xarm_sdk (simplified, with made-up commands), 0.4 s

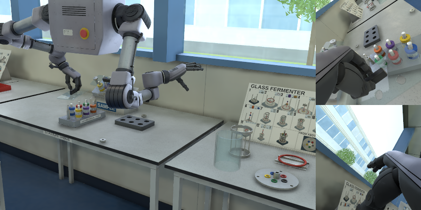R 323 -379 1103, 61 -62 -50, 35 -35 87, 96, tips 15 -12 123, 26 105 124, 5 106 125, -16 106 122, -40 102 103. L 306 361 951, 0 -3 -100, -23 97 -3, 7, tips 15 -36 124, 21 -59 125, 5 -58 125, -12 -43 55, -28 -40 51. Base. Camera -1221 -966 1425, 86 43 -27, 46 -89 3
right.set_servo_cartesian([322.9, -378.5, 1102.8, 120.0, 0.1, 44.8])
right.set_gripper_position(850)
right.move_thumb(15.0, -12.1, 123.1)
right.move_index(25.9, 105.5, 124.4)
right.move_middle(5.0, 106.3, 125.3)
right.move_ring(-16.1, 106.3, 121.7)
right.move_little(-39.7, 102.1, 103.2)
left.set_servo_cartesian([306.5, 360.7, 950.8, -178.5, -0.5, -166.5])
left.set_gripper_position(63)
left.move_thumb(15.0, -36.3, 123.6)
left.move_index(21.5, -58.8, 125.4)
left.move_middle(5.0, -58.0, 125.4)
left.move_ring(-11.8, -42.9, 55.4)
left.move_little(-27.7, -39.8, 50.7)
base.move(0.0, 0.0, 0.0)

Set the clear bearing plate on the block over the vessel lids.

right.move_thumb(15.0, -11.9, 123.1)
right.move_index(25.9, 105.4, 124.4)
right.move_middle(5.0, 106.2, 125.3)
right.move_ring(-16.1, 106.2, 121.8)
right.move_little(-39.7, 102.0, 103.2)
left.set_servo_cartesian([258.6, 275.5, 965.7, -177.5, -0.8, -183.0])
left.set_gripper_position(0)
left.move_thumb(21.4, -76.0, 100.1)
left.move_index(19.5, -35.8, 114.8)
left.move_middle(5.0, -34.3, 111.4)
left.move_ring(-11.6, -42.1, 56.0)
left.move_little(-27.5, -39.9, 50.6)
base.move(0.0, -0.1, 0.0)
